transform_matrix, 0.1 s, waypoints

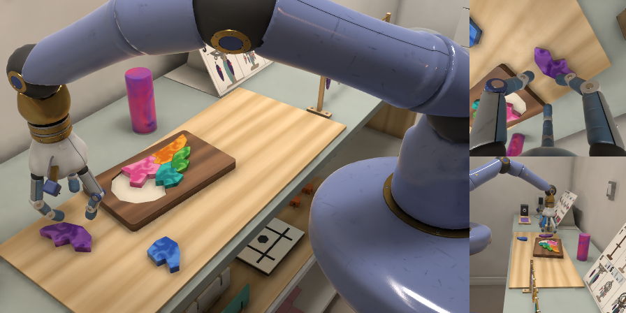R 561 287 66, 0 -1 -100, 96 29 -1, 58, tips 0 -34 148, 20 12 147, -47 27 146. Base. Camera -29 638 640, 47 -65 -60, -81 -59 0
matrix: -0.292 0.957 -0.003 0.561 0.957 0.292 -0.009 0.287 -0.007 -0.006 -1.000 0.066; gripper: 0.058; thumb: 0.000 -0.034 0.148; index: 0.020 0.012 0.147; middle: -0.047 0.027 0.146
base: 0.000 0.000 0.000

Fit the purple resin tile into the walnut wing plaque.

matrix: -0.295 0.955 -0.002 0.560 0.955 0.295 0.000 0.300 0.000 -0.002 -1.000 0.050; index: 0.020 0.012 0.146; middle: -0.047 0.027 0.147
